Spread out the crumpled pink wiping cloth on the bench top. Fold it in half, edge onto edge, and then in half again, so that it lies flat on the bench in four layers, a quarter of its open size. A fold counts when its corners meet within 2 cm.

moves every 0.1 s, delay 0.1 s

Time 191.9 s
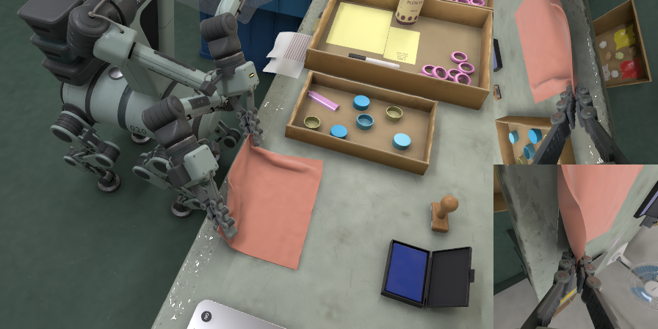C554 R492679342546563438565428476003e487690446 L506680400531580449419550530002e510619512

R496500502 L497499502
R490499504 L494498504
R485498506 L491497506
R482498507 L490496506500500501500
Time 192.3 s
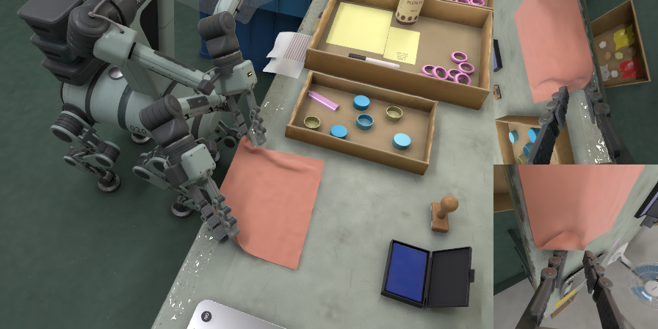C554 R490679343546563438565428476028e487690446 L504679401531580449419550530027e510618513

R483496506 L492493505500501504500
R486492504502499501500 L496489504501501508500
R492483501505497503500 L502486501502501514500
R500477498508495505500 L508484497502502518500
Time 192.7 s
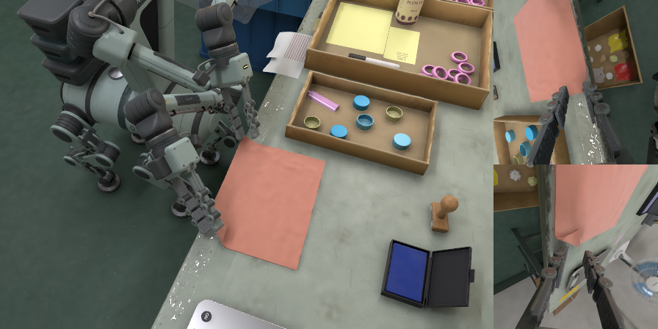C554 R483677346547564439566429476028e487689443 L501676403525582449416545531027e511617515

R511481495514494510500e504464470 L515486494501503517500
R519488493519495516500e507453478 L520489491500503515500
R524493492521495520500e507442484 L524492489499504514500
R526494493521495520500e503441486 L526495488498504513500
